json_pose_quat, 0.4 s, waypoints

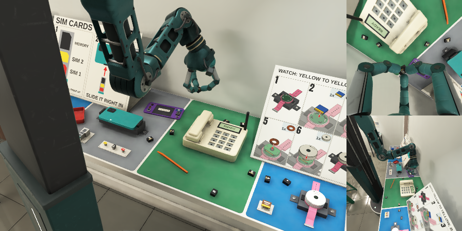R 434 39 148, 0 0 -100, -52 85 0, 14, tips 0 -17 137, 10 6 137, -14 8 137. Base. Camera -256 -552 734, 55 57 -61, 72 -70 0
{"arm": {"position": [0.434, 0.039, 0.148], "rotation": [0.002, 0.269, -0.963, -0.001], "gripper": 0.014, "thumb": [0.000, -0.017, 0.137], "index": [0.010, 0.006, 0.137], "middle": [-0.014, 0.008, 0.137]}, "base": [0.000, 0.000, 0.000]}

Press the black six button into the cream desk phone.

{"arm": {"position": [0.429, 0.039, 0.150], "rotation": [0.000, 0.269, -0.963, -0.001], "gripper": 0.000, "thumb": [0.000, -0.010, 0.132], "index": [0.009, 0.004, 0.136], "middle": [-0.006, 0.000, 0.130]}, "base": [0.015, 0.000, -0.004]}
